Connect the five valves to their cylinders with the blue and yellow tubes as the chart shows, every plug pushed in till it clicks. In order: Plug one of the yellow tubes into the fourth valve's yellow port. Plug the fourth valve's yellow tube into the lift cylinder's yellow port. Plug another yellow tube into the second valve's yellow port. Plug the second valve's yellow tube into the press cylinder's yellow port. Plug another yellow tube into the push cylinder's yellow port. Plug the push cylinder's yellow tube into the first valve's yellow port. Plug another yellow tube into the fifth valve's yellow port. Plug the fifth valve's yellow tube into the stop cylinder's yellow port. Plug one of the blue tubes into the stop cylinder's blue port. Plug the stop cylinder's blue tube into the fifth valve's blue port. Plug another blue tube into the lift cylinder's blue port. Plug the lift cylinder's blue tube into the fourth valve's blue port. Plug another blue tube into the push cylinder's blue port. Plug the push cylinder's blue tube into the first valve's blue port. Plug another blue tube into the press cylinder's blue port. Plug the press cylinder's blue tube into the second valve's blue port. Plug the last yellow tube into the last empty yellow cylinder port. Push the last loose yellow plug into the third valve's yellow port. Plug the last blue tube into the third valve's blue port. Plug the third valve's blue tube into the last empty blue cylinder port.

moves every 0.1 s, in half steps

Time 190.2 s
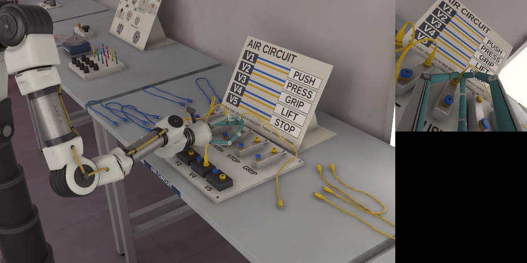C529 R520711644582514556557490419005t500489698i506506697m498507696e408680533

R498516498
R498516496
hold
R500514496
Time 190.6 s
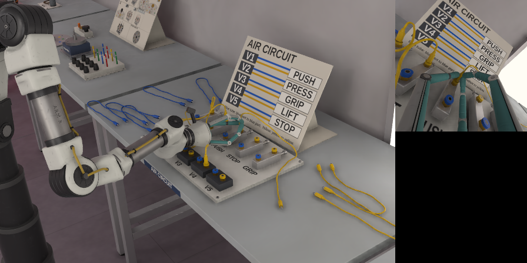C529 R520711644582514556557490419005t500489698i507506697m499506696e407680533

R500506498m523479485
R500498498
R500494498
R498490498
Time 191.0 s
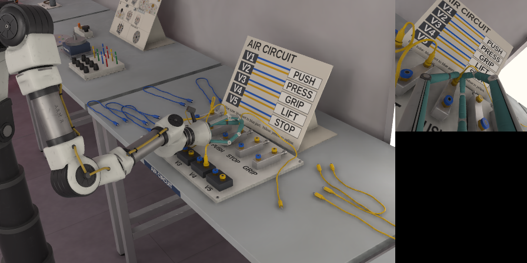C529 R520710644582515556557490419004t500489698i505505697m498506697e408679532

R498490498
hold
hold
hold
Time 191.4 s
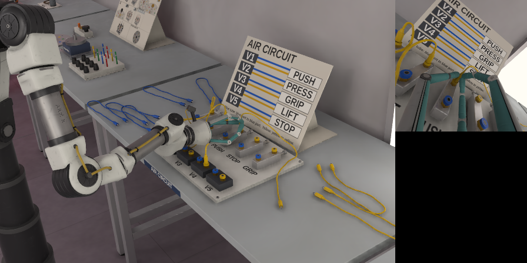C529 R520710644582516555557490419004t500489698i505505697m497506697e409679531

Rt500514495i486491493m513489493
Rt500499500i501500500m501500500
Ri501500500m500501500
Rt500499500i502501500m499501500
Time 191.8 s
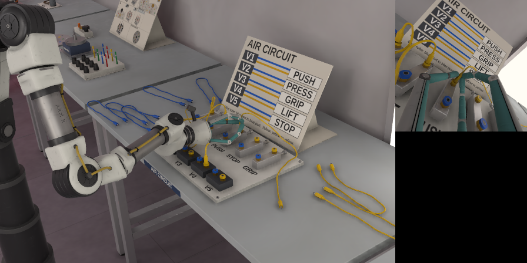C529 R521710644582515555557490418008t500486699i506506697m495507698e409678531

Rt500499500i502501500m499501500
Rt500498500i502501500m498501500
Rt500498500i502501500
hold
Ri504501501m495501501
Rt500499500i505501501m493501501
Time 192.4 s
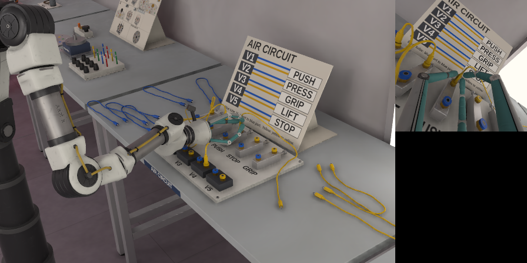C529 R521709644582515555557490418014t500484699i509508697m492508698e409679531

R491496495i505501502
R479492488i504501501m496500501
R466478478t500499501
R455456471e477484455
